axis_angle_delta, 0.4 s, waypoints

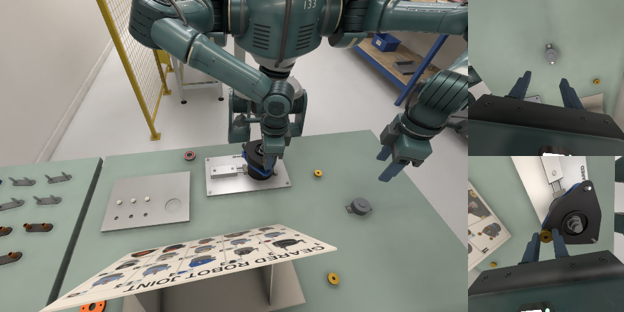R 432 -41 128, 0 -1 -100, -100 -2 0, 25. L 490 234 187, 0 1 -100, 95 -30 -1, 58. Base. Camera 825 -118 605, -65 -3 -76, -4 100 -1

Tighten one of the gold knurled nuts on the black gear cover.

right position: 0.0 0.0 0.0; rotation: 0.00 0.00 1.00 35.3; gripper: 4.0
base: 0.0 0.0 0.0
